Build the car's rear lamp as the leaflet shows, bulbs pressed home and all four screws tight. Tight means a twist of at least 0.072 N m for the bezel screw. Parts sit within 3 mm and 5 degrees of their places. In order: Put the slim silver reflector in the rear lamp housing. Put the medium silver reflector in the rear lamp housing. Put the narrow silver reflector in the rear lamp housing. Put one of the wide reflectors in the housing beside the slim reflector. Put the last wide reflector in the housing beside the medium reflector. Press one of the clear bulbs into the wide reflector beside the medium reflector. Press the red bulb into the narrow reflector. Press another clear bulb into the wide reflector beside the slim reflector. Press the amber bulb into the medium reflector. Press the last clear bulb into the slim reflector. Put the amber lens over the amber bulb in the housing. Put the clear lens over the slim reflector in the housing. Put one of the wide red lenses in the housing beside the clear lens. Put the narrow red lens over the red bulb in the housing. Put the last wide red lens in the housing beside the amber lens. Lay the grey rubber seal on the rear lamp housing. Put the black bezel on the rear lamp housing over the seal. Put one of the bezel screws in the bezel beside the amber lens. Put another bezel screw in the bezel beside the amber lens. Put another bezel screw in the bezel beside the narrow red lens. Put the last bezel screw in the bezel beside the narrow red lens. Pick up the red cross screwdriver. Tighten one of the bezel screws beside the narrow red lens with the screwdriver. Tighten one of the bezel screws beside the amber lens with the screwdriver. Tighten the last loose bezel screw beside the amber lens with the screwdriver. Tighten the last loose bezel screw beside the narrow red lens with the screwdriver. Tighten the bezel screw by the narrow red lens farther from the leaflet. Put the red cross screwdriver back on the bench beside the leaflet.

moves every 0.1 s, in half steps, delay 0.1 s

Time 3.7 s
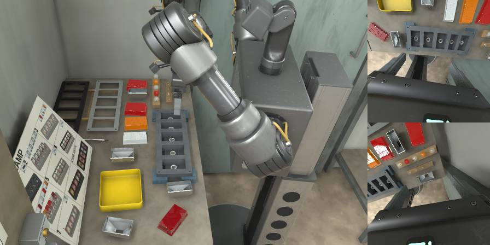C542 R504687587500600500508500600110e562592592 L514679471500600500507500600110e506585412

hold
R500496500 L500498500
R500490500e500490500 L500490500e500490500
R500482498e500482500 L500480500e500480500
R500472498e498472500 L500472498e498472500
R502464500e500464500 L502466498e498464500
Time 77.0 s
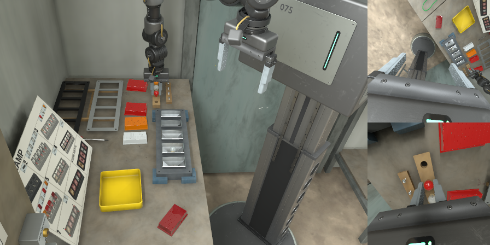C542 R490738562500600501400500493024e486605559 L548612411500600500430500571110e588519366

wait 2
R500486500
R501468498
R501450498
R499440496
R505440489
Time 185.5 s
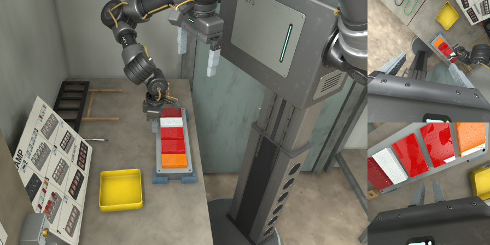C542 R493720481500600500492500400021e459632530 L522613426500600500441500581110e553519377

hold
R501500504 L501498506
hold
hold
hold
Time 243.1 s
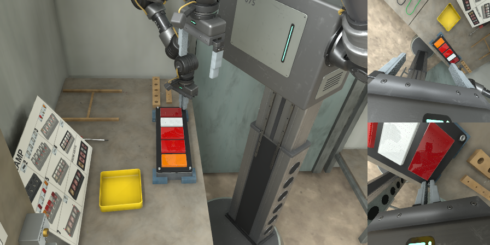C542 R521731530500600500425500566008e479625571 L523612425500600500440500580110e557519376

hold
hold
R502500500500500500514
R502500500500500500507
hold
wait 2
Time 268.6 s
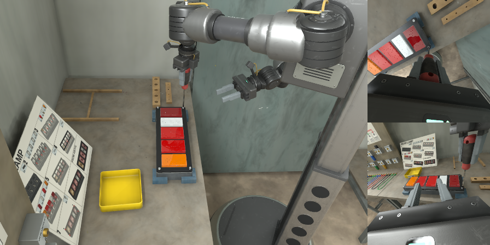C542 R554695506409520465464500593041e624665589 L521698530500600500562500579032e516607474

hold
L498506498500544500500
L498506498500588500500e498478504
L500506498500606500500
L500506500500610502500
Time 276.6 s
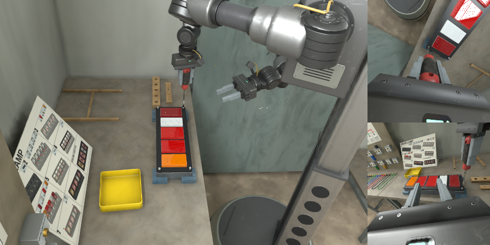C542 R554695506409520465464500593041e624665589 L521698530500600500403500475032e517595479

L498506500500610500500e500504496
L500506500500608500500e502504500
L500506500500610500500e502502500
L500506500500610500500e500506500
L500506500500610500500e500504498
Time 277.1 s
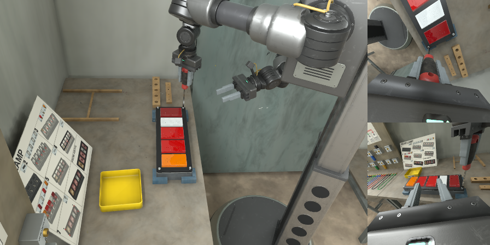C542 R554695506409520465464500593041e624664588 L521698530500600500427500568032e517595479

L500506500500608498500
L500504500500602498500
L500498500500564500500
L500490500500518500500
L500488500500462500500
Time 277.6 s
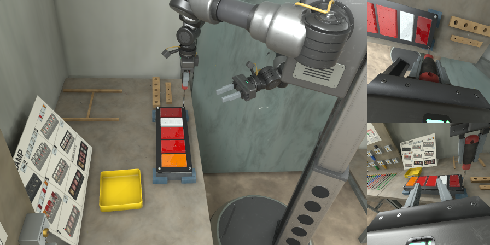C542 R554695506409520465464500593041e624665589 L521698530500600500495500600032e518592481

L500494500500416500500
L502500498500396500500
L500500498500394500500
L500500500500394500500
L500500500500394500500
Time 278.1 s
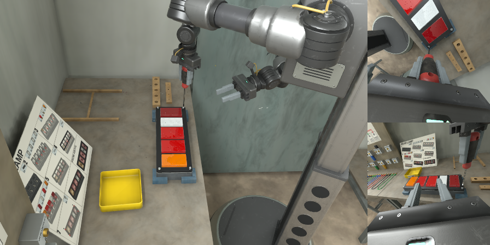C542 R554695506409521465464500593041e624665589 L521697530500600500425500566032e516596478

L500500498500392502500
L500500498500394502500
L500500498500394500500
L500500500500392500500
L500502500500392500500e502512502
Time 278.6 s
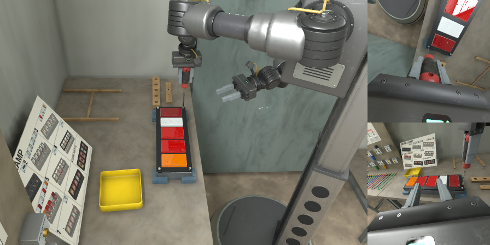C542 R554695506409521465464500593041e624665589 L521697530500600500404500473032e515604475

L500500500500392500500e500496502
L502498500500394500500e500496502
L502498498500392500500e500498504
L500498498500390500500e500502502
L500500500500394500500e500500500
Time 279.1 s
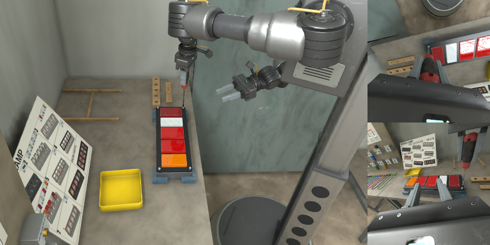C542 R554695506409520465464500593041e624665588 L521697530500600500471500404032e515605475

L500500500500392500500e500500502
L500500500500394500500e500502500
L500500500500394500500e500500500
L500500500500392500500e500500498
L502498500500392500500e500498498
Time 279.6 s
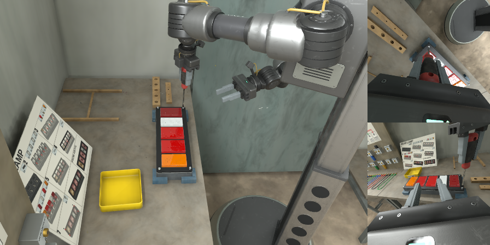C542 R554695506409521465464500593041e624665589 L521697530500600500565500424032e515606474

L500500500500392500500e502500504
L500500500500394500500e502502504
L502500500500400500500e500496502
L502502500500438500500
L500504500500476500500
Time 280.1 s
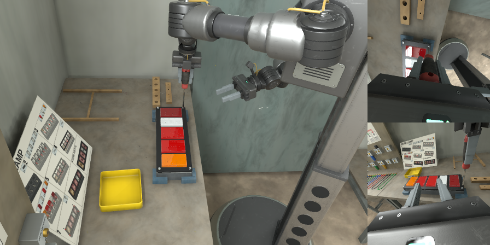C542 R554695506409521465464500593041e624665588 L521697530500600500600500507032e515605475

L500508500
L500512500
L500508500500500500500
hold
hold
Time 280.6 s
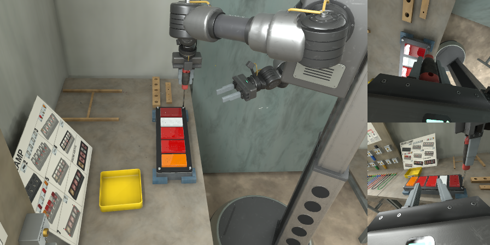C542 R554695506409520465464500593041e624665589 L521698530500600500599500512032e516606475

hold
L500508498500544500500
L500508498500588500500
L500506498500606500500e500474508
L498506500500608500500
L498506500500610500500
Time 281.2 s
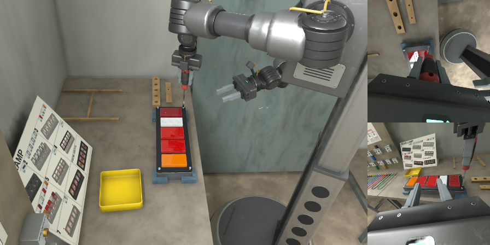C542 R554695506409520465464500593041e624665588 L521698530500600500593500462032e516603476

L500506500500610500500
L500506500500610500500e509468517
L500506500500608500500e507480512
L500506498500610500500e502496506
L500506498500610502500e500504500
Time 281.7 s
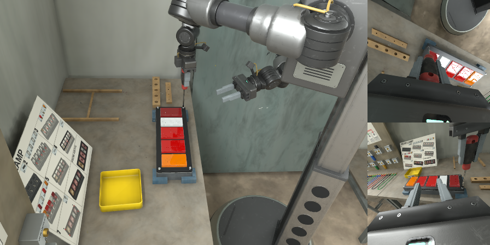C542 R554695506409520465464500593041e624665588 L521699530501600500519500402032e517595479

L498506498500610500500e500504500
L498506498500610500500e500504498
L498506500500610500500e500508498
L500506500500610500500
L500506500500610500500e502502502
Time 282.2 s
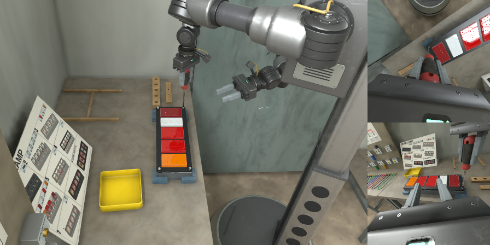C542 R554695506409520465464500593041e624665589 L521699530500600500427500431032e517596479

L500506500500610500500e500510496
L500506500500608500500e500510498
L500506498502610500500e498500498
L500506498502610498500e498498500
L498506500500610498500e500504498
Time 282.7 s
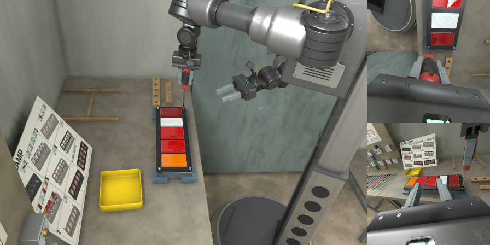C542 R554695506409520465464500593041e624665588 L521699530500600500403500525032e517595479

L500506502500610500500e500510502
L500506500500608500500e502500506
L500506500500610500500
L500504500500602500500
L500498500500564500500
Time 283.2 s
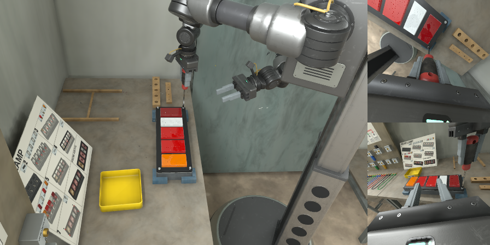C542 R554695506409520465464500593041e624664588 L521699530500600500469500595032e518593480

L500490500500518500500
L500490500498460500500
L500494500500416500500
L500498498500396500500
L498498498500394500500
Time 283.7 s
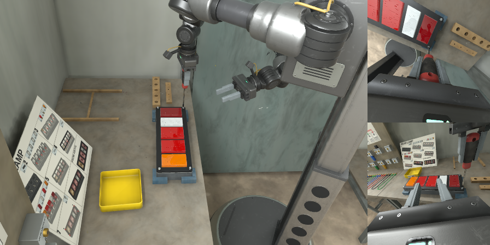C542 R554695506409521465464500593041e624665588 L521697530500600500465500594032e517592480

L500500500500392500500
L500502500500394500500
L500502500500392500500
L500500500500392500500
L500498500500392502500
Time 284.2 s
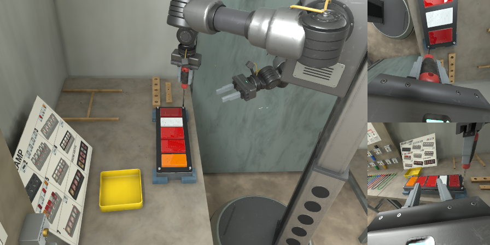C542 R554695506409521465464500593041e624664588 L521697530500600500403500522032e516601476

L500500498500392502500
L500500498500392500500e500520498
L500500500500394500500e500504500
L502500502500392500500e500492502
L504498502500394500500
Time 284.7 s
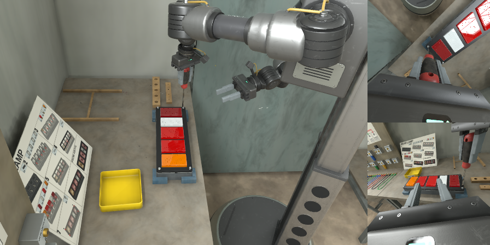C542 R554695506409521465464500593041e624665588 L520697530500600500429500430032e515606474

L502498500500394500500e500500500
L500500498500392500500e500496502
L500500500500392500500e502502504
L500500500500394500500e502502504
L502500500500392500500e500500500
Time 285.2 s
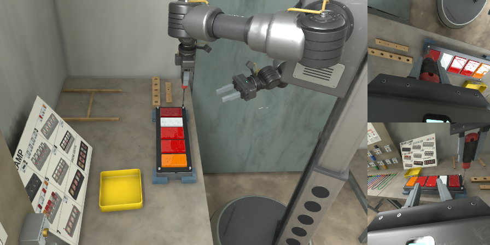C542 R554695506409521465464500593041e624665589 L521697530500600500520500402032e515606475

L502498500500394500500e500502502
L500500498500392500500e500502502
L498500498500392500500e500498502
L500500500500392500500e500496500
L500498500500402500500e500498500
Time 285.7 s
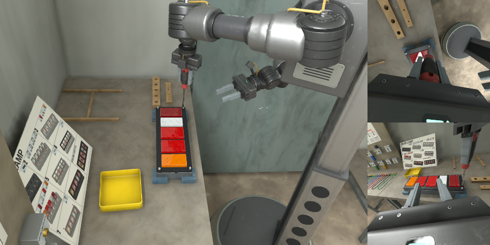C542 R554695506409521465464500593041e624665589 L521698530500600500594500465032e515606475

L502500500500436500500e500496502
L500504500
L502510500
L500512500500500500500
hold
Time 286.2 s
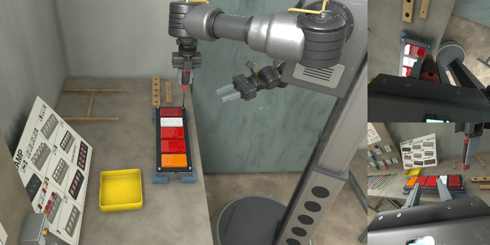C542 R554695506409521465464500593041e624665589 L521699530500600500599500512032e516606475

hold
hold
L500508500500544500500e500488502
L500508500500588500500e503476512
L500506500500608500500e503472510
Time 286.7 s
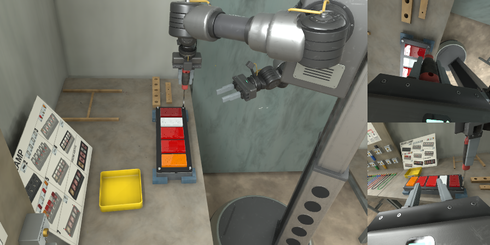C542 R554695506409520465464500593041e624665589 L521699530500600500600500500032e516605476

L500506500500608500500
L500506500500610500500
L500506498500610500500
L500506498500610500500
L500508498500608500500e504490508
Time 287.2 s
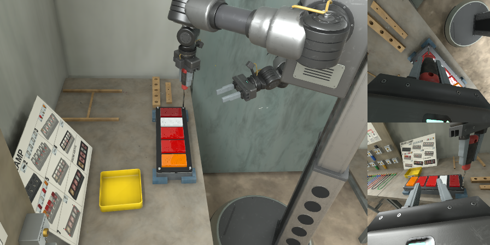C542 R554695506409520465464500593041e624665589 L521699530500600500554500416032e517597478

L500506500500608500500e502502504
L500506500500608500500e500508502
L498506500500610500500e500508500
L498506498500610500500
L500506498500608500500e502500502
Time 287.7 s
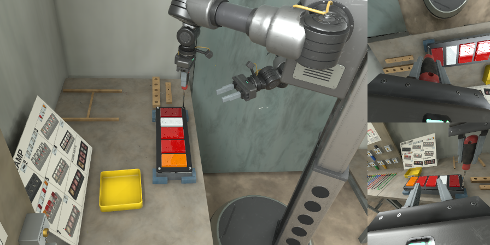C542 R554695506409521465464500593041e624665589 L521699530500600499459500409032e517596479

L500506500500610500500e502506498
L498506500500610500500e500510498
L498506500500610500500e500506498
L500506500502610500500e498502498
L500506500502608500500e498502500
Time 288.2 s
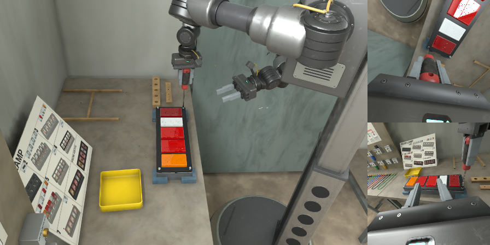C542 R554695506409520465464500593041e624665588 L521699530500600499401500485032e517596479

L500506500500610500500e500506498
L500506500500612498500e500506498
L500506498500610498500e498506498
L500506498500608498500e500502500
L500506500500608500500
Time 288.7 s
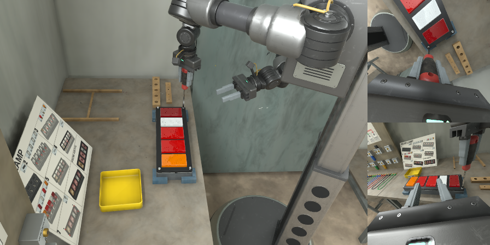C542 R554695506409520465464500593041e624665589 L521699530500600500434500575032e517595479

L500504500500602500500e507484510
L500498500500566500500
L500492500498520500500
L500490500498460498500
L500494500500416500500
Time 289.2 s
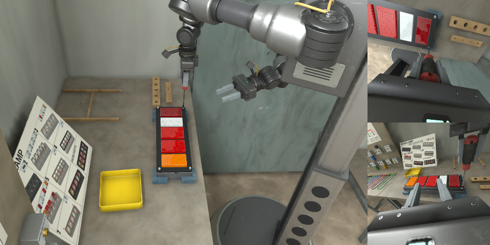C542 R554695506409520465464500593041e624665588 L521698530500600500495500600032e518592480

L500498498500396500500
L500500498500394500500
L500500500500392502500
L500500500500392502500
L500498500500392500500
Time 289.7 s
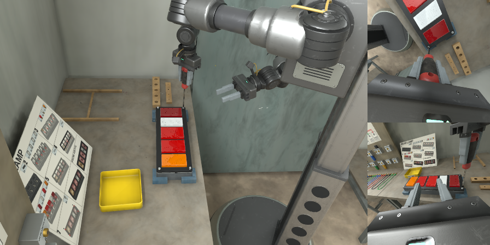C542 R554695506409521465464500593041e624665588 L521697530500600500419500558032e516599477

L500498500500392500500
L500500500500394500500
L498500500500392500500e500516496
L500500500500394500500e500506500
L500500500500394502500e500500502
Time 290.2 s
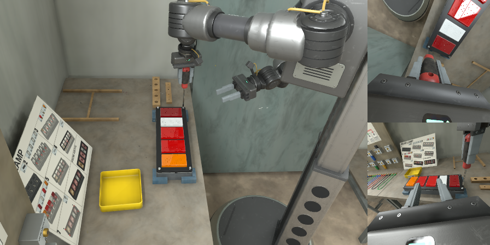C542 R554695506409521465464500593041e624665588 L521697530500600500407500462032e515606475

L502500500500394502500e500502500
L502500500500392500500e500498500
L502500498500394500500e500500500
L502498498500394500500e500502502
L502500498500392500500e500502502
